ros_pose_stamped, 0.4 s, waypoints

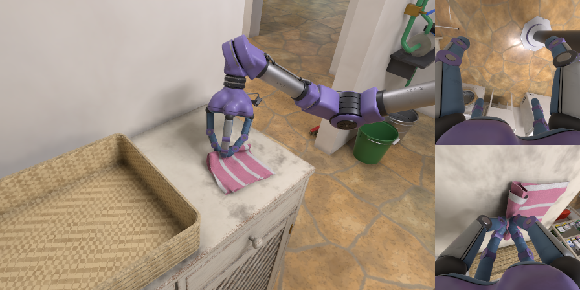R 657 -423 1033, 19 37 -91, 27 87 41, 2, tips 0 -11 179, 12 3 179, 2 10 180, -11 -3 180. L 329 363 1309, 0 0 -100, 0 -100 0, 195, tips 0 110 179, 110 0 179, 0 -110 179, -110 0 179. Camera 851 246 1632, -19 -74 -64, -98 22 4
right_pose: {position: {x: 0.6574, y: -0.4228, z: 1.0334}, orientation: {x: 0.154, y: 0.965, z: 0.203, w: 0.066}}
right_gripper: {position: 0.0016}
right_thumb: {thumb_x: 0.0000, thumb_y: -0.0108, thumb_z: 0.1785}
right_index: {index_x: 0.0122, index_y: 0.0026, index_z: 0.1793}
right_middle: {middle_x: 0.0015, middle_y: 0.0104, middle_z: 0.1803}
right_ring: {ring_x: -0.0111, ring_y: -0.0034, ring_z: 0.1802}
left_pose: {position: {x: 0.3286, y: 0.3634, z: 1.3087}, orientation: {x: 1.000, y: 0.000, z: 0.000, w: 0.000}}
left_gripper: {position: 0.1954}
left_thumb: {thumb_x: 0.0000, thumb_y: 0.1098, thumb_z: 0.1788}
left_index: {index_x: 0.1099, index_y: 0.0000, index_z: 0.1788}
left_middle: {middle_x: 0.0000, middle_y: -0.1099, middle_z: 0.1788}
left_ring: {ring_x: -0.1099, ring_y: 0.0000, ring_z: 0.1788}

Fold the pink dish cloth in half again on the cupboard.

right_pose: {position: {x: 0.6598, y: -0.4277, z: 1.0336}, orientation: {x: 0.156, y: 0.965, z: 0.200, w: 0.069}}
right_gripper: {position: 0.0000}
right_thumb: {thumb_x: 0.0000, thumb_y: 0.0205, thumb_z: 0.1549}
right_index: {index_x: -0.0333, index_y: -0.0004, index_z: 0.1397}
right_middle: {middle_x: -0.0001, middle_y: -0.0364, middle_z: 0.1385}
right_ring: {ring_x: 0.0348, ring_y: 0.0004, ring_z: 0.1394}
left_pose: {position: {x: 0.3285, y: 0.3635, z: 1.3087}, orientation: {x: 1.000, y: 0.000, z: 0.000, w: 0.000}}
